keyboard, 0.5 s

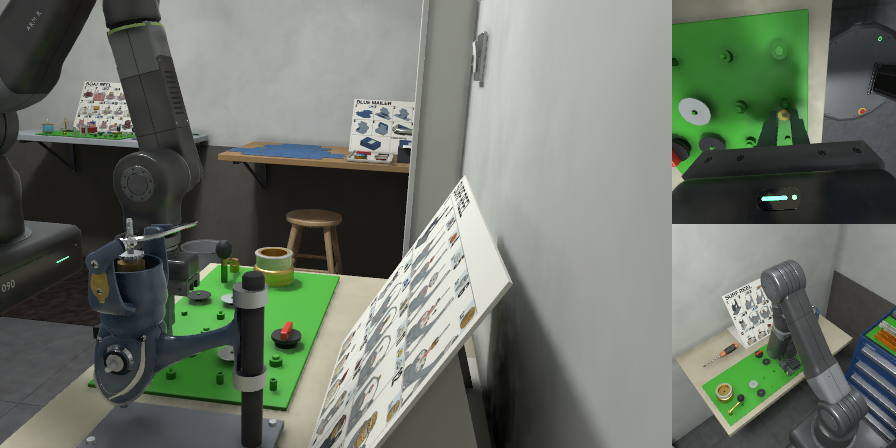R -236 361 731, 0 100 0, -99 0 14, 17. Base. Camera 373, 1 25 97, 100 -5 0

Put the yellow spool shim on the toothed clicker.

> d1 r61 s2 x5
